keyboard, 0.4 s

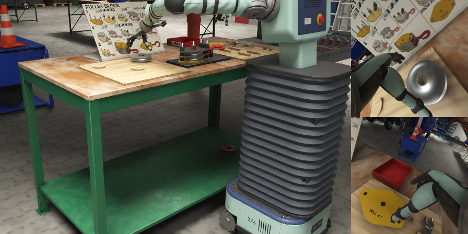R 268 255 2242, -32 90 -29, -67 0 74, 57, tips 13 -8 104, 13 86 105, 5 37 62. L -168 332 1801, 0 100 0, 80 0 -60, 81, tips 13 28 92, 18 -108 92, 3 -108 94. Base. Camera 1248, 0 35 94, 100 -1 0

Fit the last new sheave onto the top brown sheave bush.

L> d5 f36 w6 x1
